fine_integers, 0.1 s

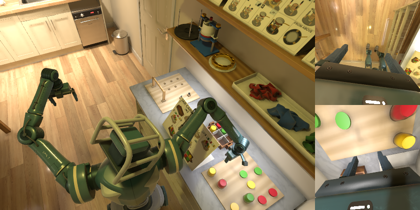R 10 -632 111, 0 0 -100, -17 99 0, 58. L 530 262 418, 0 0 -100, 0 -100 0, 110. Base. Camera -290 -24 1274, 58 -20 -79, -31 -95 1
966,-63246,11071,-2625,31284,19,5797,52972,26170,41772,31414,2,-2,11000,0,0,0

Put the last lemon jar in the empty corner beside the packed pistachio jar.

-464,-58838,10787,-2645,31306,40,5797,52987,26192,41760,31416,3,-3,11000,22,6,0
